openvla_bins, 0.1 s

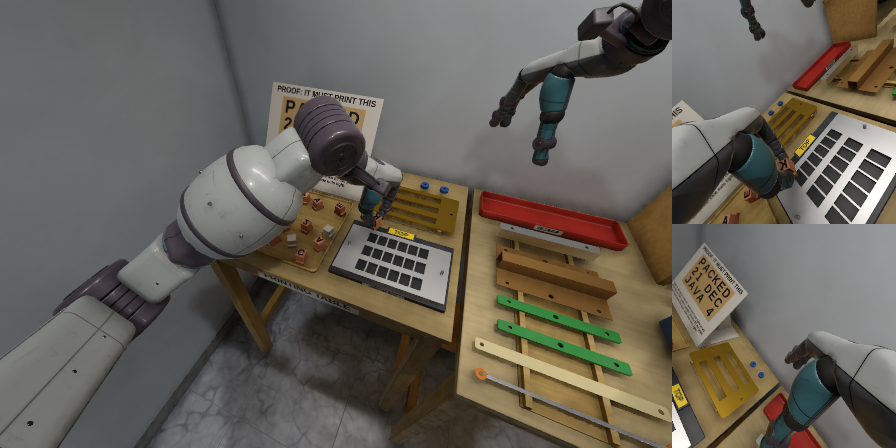R 343 -167 487, 0 70 72, -5 -72 70, 119, tips 21 -14 152, 30 130 154, 6 130 155. L 87 -17 572, 1 70 71, -70 52 -50, 5, tips 21 -40 153, 24 -75 155, 9 -55 79. Base. Head -3 46. Camera 491, 0 -70 -72

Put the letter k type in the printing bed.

128 128 128 128 128 128 255 128 128 128 128 128 128 128 128 128 135 131 126 128 118 119 0 128 128 128 128 128 128 128 128 128 128 128 128 128 128
